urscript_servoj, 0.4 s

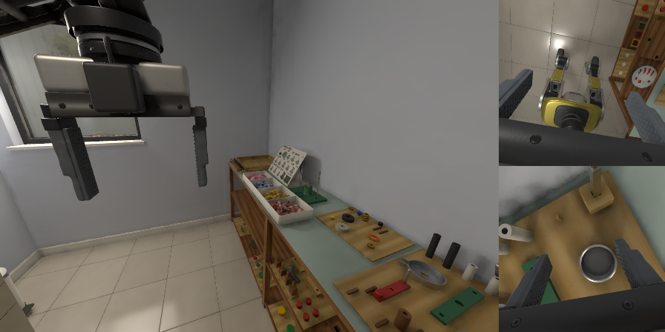R joints 105 103 -124 67 -116 62 81, 190 -791 929, -11 -48 -87, -97 24 -1, 75. L joints 124 16 -73 86 -56 115 -98, 340 33 1316, 0 0 -100, 0 -100 0, 110. Torso joints 474. Base. Camera 129 -27 1392, 91 -28 -30, -29 -96 0
servoj([1.8364, 1.8041, -2.1630, 1.1747, -2.0312, 1.0878, 1.4147]) # right
rq_move(81) # right
servoj([2.1565, 0.2758, -1.2808, 1.4969, -0.9844, 2.0052, -1.7020]) # left
rq_move(0) # left
set_torso([0.474])
set_base([0.000, 0.000, 0.0000])

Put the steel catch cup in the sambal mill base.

servoj([1.8057, 1.8338, -2.2092, 1.2388, -2.0513, 1.0375, 1.4899]) # right
servoj([2.1554, 0.2756, -1.2814, 1.4973, -0.9852, 2.0044, -1.7021]) # left
set_base([0.000, 0.000, -0.0003])
